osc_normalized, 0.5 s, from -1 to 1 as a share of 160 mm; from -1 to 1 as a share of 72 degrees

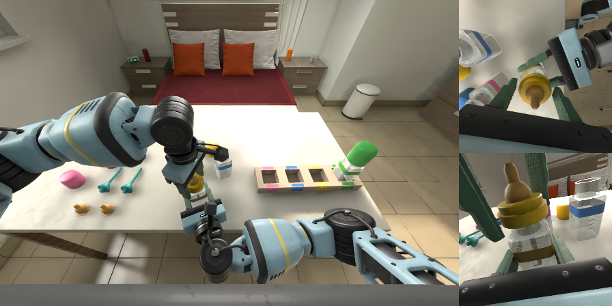R 446 104 53, 91 37 -17, 37 -93 0, 51. L 432 100 120, 0 0 -100, -94 34 0, 66. Base. Head 0 49. Camera 199 0 509, 66 0 -75, 0 -100 0

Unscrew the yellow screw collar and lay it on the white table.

[0.000, 0.000, 0.000, 0.000, 0.000, 0.000, 0.27, 0.002, 0.000, 0.001, -0.001, -0.005, -0.764, -0.21, 0.000, 0.000, 0.000, 0.000, 0.000]
